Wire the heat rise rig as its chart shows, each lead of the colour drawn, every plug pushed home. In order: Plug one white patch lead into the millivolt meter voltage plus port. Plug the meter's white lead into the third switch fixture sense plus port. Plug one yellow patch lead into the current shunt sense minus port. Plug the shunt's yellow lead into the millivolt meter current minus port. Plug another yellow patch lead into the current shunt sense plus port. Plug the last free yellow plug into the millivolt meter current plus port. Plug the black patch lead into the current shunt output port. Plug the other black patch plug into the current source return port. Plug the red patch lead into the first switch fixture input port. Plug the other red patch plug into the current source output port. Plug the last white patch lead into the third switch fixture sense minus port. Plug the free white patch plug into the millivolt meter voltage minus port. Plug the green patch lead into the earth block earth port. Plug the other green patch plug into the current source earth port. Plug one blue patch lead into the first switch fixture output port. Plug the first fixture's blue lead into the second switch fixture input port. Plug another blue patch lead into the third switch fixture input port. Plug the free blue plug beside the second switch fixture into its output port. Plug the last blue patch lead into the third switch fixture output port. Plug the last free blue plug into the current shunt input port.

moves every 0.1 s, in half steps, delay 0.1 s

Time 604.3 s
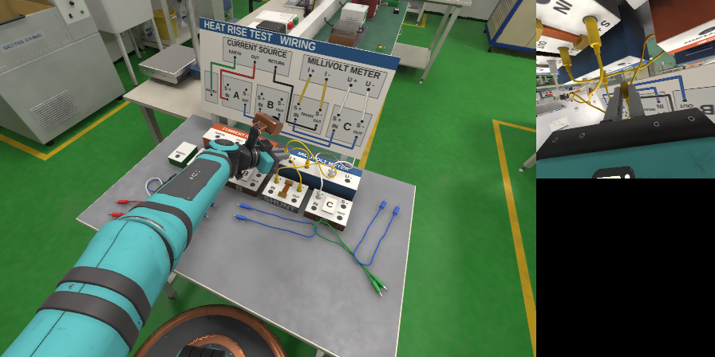C550 R510640395576541552444500583012

hold
hold
hold
R500508497
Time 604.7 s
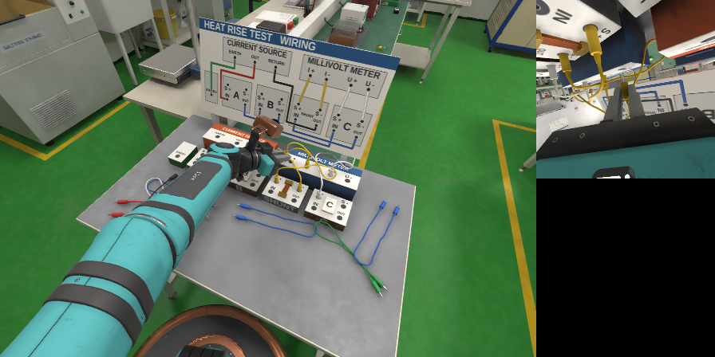C550 R510641395575541552444500583012

R501516498
R502518501
R505512504
R511504508
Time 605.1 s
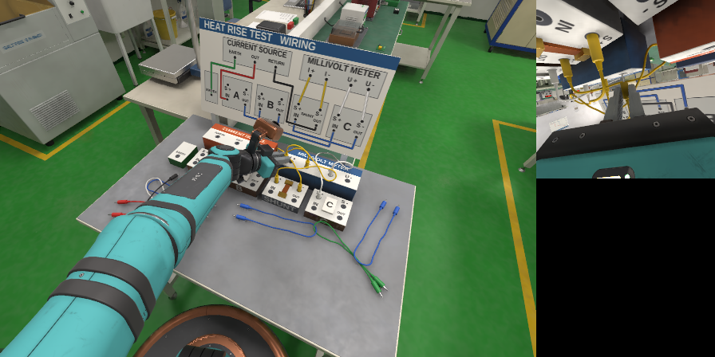C550 R511644396576541552444500583012

R517500510
R522500514
R522500514
R517500510
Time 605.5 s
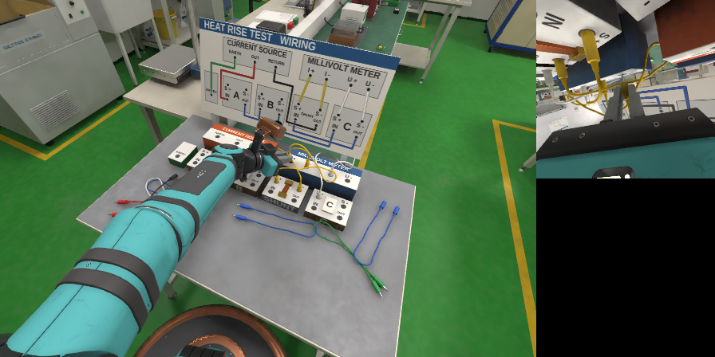C550 R513644398575541552444500583012

hold
hold
hold
hold
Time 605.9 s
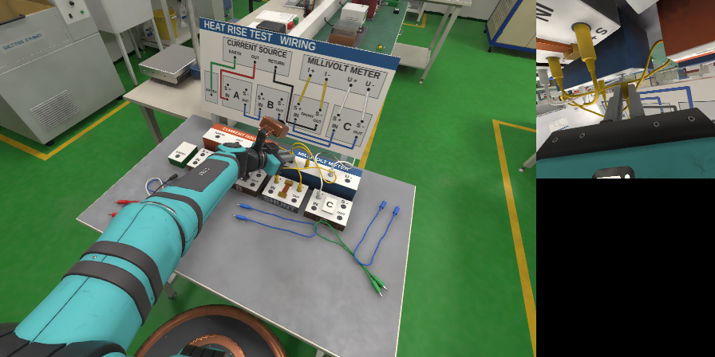C550 R515644399576541551444500583012

hold
R500496497
hold
R500500497
R500504497
R500506500
R500506500
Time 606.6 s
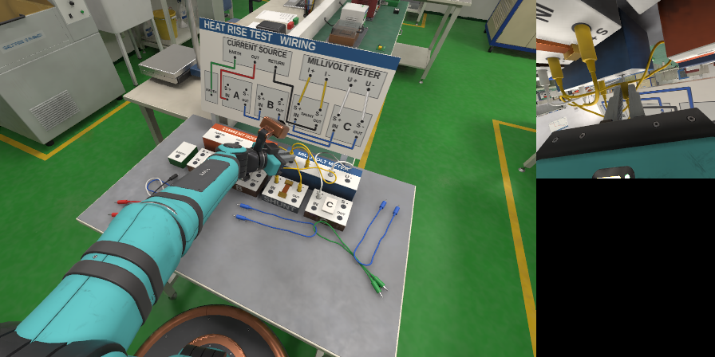C550 R515644398576540552444500583012

R500506500
R501504498
R501504498
R498504499
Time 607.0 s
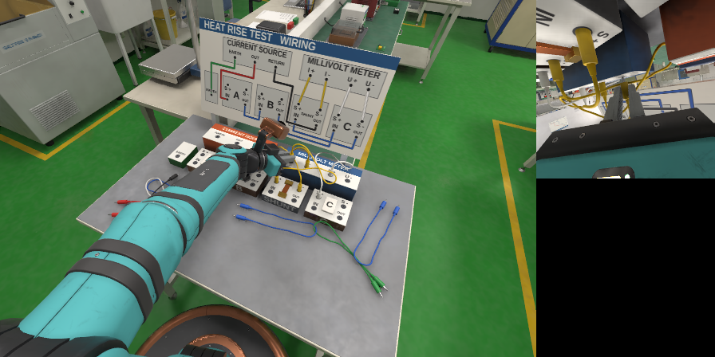C550 R515645399576540551444500583012

hold
hold
hold
R498508499
R500514500
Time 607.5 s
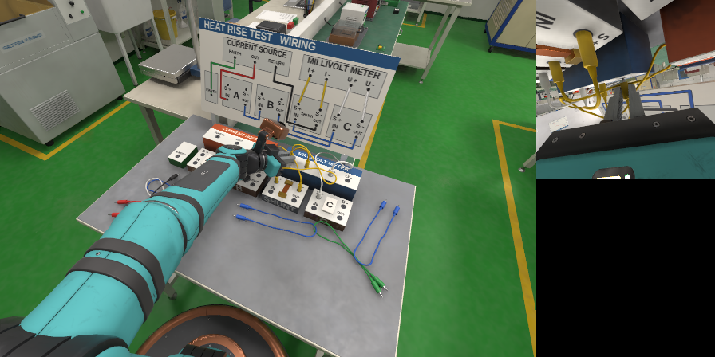C550 R515645399576540551444500583012

R500522500
R501524498
R501522498
hold
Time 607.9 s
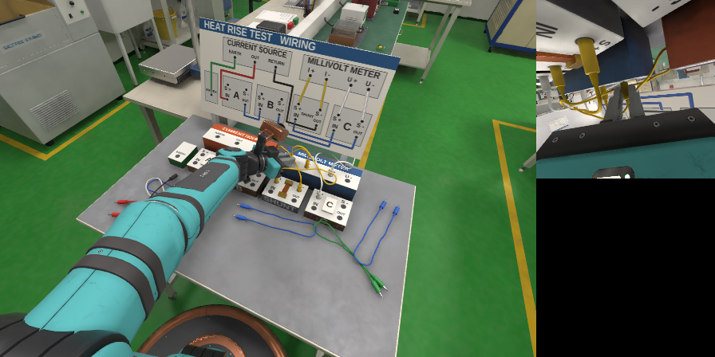C550 R515647398576539552444500583012

R500508500
R500502500
R500500500
hold
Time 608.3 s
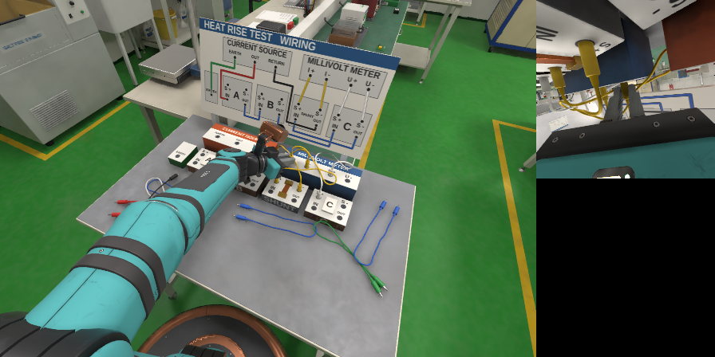C550 R515647399576540552444500583012

hold
hold
R501500498500500500514
hold
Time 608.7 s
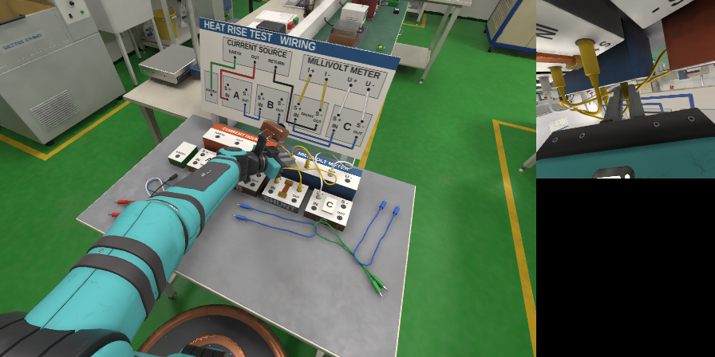C550 R515647399576540551444500583018

hold
hold
R487490491
R468476479
R438454460500498500500
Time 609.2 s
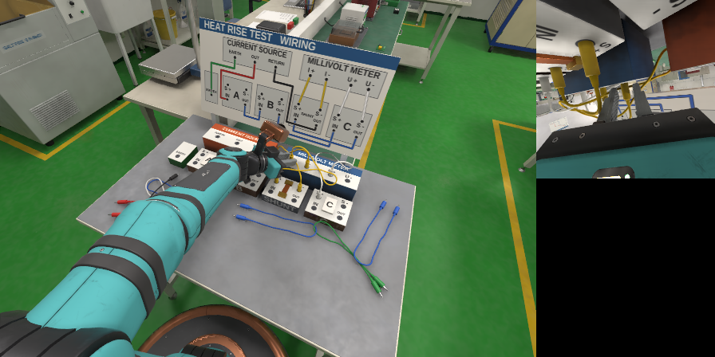C550 R515647398576540551444500583026

R409430441
R389410439499492502500
R378394453498484503500
R367402475495476506500
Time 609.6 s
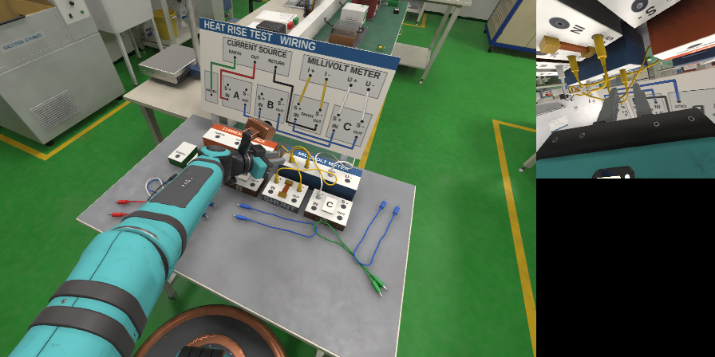C550 R500636390575540553442500582026

R352424493494470508500
R334460507492468511500
R321492515488470513500
R314520520484472515500
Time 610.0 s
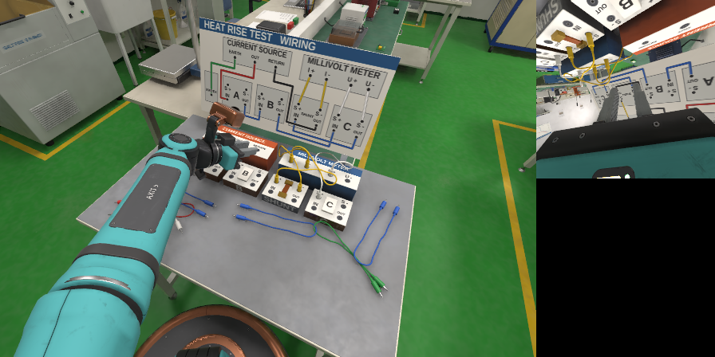C550 R476625389564545562430500572026

R311542521481474516500
R316558521479476519500
R321574518476480520500
R328586518473484523500
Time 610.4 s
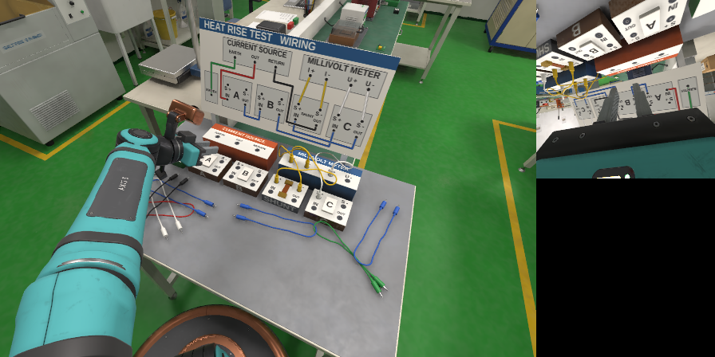C550 R447631392551557565421500562026

R337598517472486522500
R358602515474490518500
R390602509479494515500
R426588506487496511500
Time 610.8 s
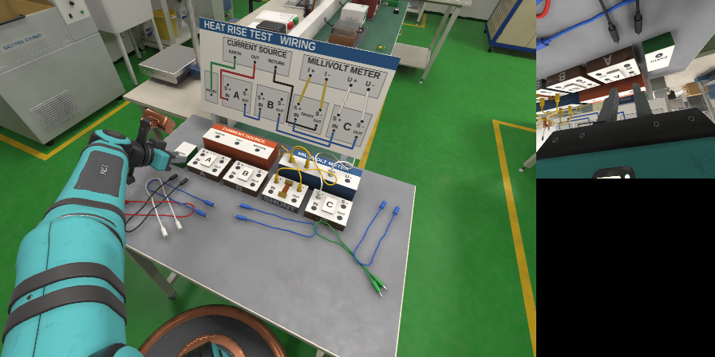C550 R422647395540570559417501556026

R460570500492498507500
R483546500
R494528498
hold
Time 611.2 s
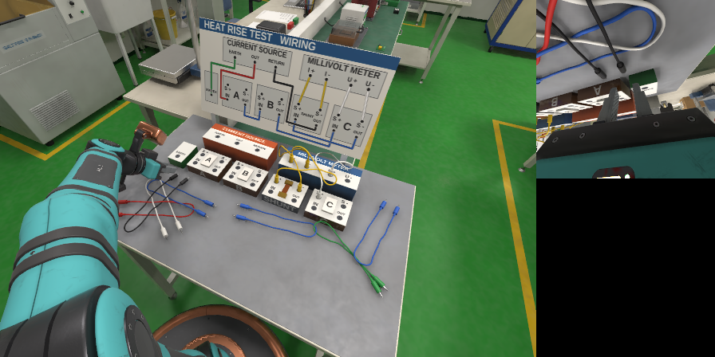C550 R415658396537574556417500555026

R501504498
hold
hold
hold
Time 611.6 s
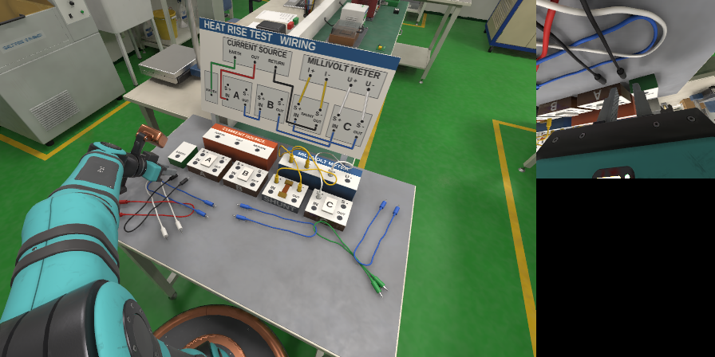C550 R415659396537574556417500555026

hold
hold
R502496497
R504496498
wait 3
R501518498491498506500
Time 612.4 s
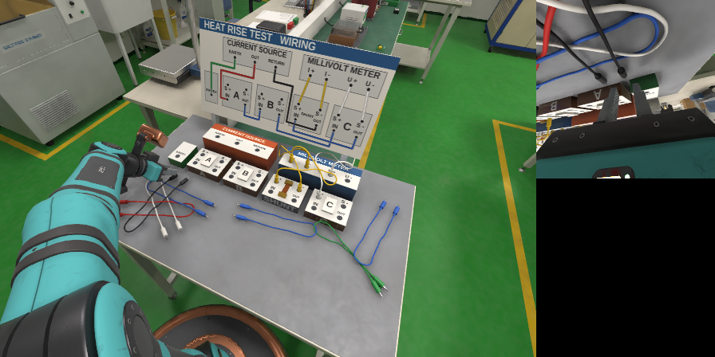C550 R415659396537574556417500555026

R501536498485498511500
R501548498485498511500
R500542497490498507500
R501530496
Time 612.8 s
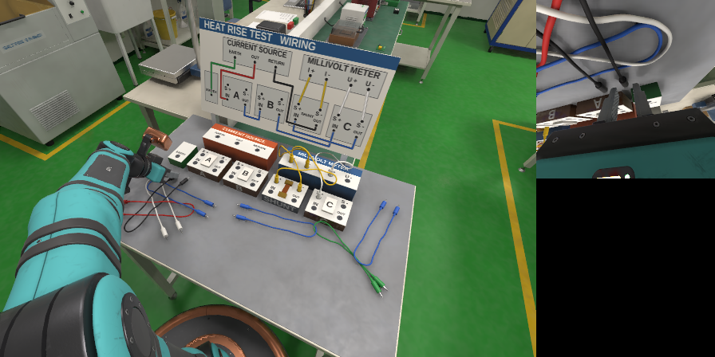C550 R415665396533580551416500554026

R499518494
hold
R500502497
hold
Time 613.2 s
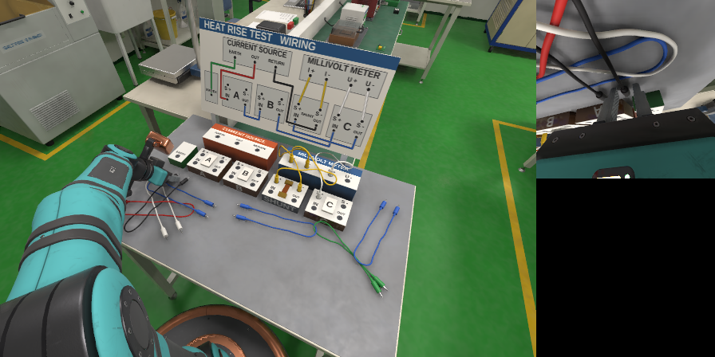C550 R415668396532580550416500554026

hold
R501500498500500500474
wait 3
R501490491
R501472478
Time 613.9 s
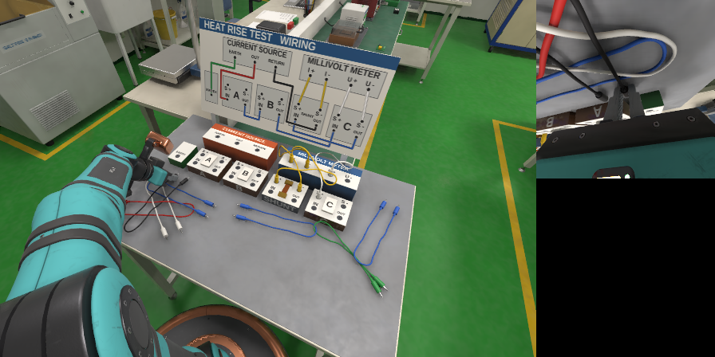C550 R415668396532580550416500554012

R498448462500512500500
R496430445499530502500
R495424439499546502500
R494426441496550502500
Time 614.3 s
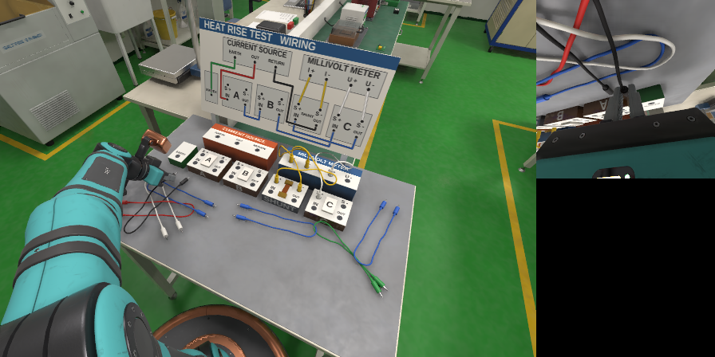C550 R414660390536581547421499561012

R495442452497542500500
R497464470497526500500
hold
R501492496
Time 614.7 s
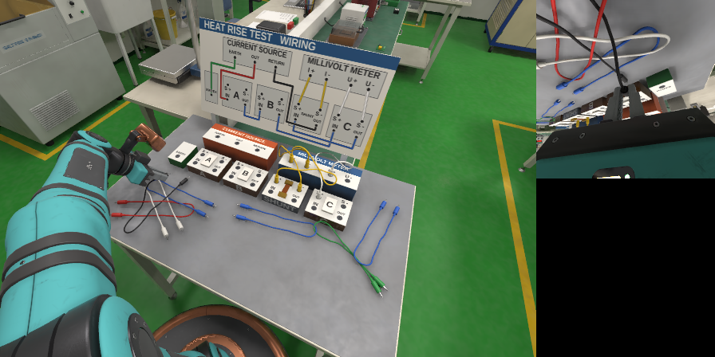C550 R413652383544581538435500576012

hold
hold
hold
R499474477499518502500
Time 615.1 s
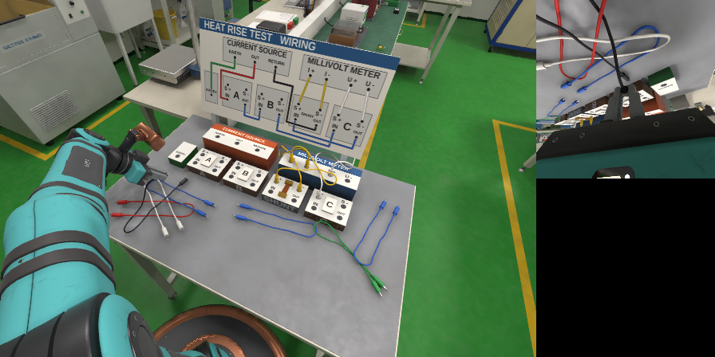C550 R413652383544582537436500577012

R499448454496536505500
R494420434496554509500
R492406422495564511500
R491398421492568514500
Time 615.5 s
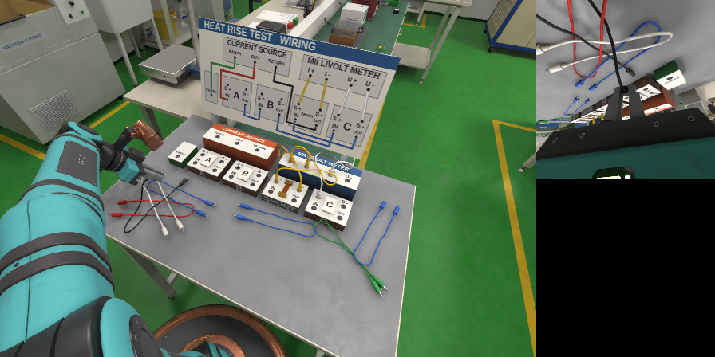C550 R413646378547583529448499585012

R489392423493570517500
R490388426493568522500
R490386429494568525500
R492382432496566529500
